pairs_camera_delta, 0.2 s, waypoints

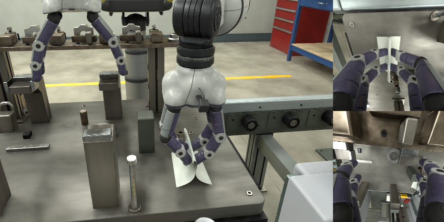R -245 -124 795, 0 90 44, 97 -10 22, 202, tips 29 -117 235, 29 116 235, -29 116 235, -29 -116 235. L 63 106 725, -1 90 44, -100 3 -8, 0, tips 29 13 231, 29 -11 230, -29 -12 231, -29 12 231. Camera 572, 0 -90 -44

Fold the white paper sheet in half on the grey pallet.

R: position x=+0 y=+0 z=+0 | L: position x=+0 y=-5 z=-2 rotation rx=+0.1 ry=+0.0 rz=+0.0 thumb thumb_x=+0 thumb_y=-21 thumb_z=-10 index index_x=+0 index_y=+29 index_z=-15 middle middle_x=+0 middle_y=+31 middle_z=-16 ring ring_x=+0 ring_y=-31 ring_z=-16
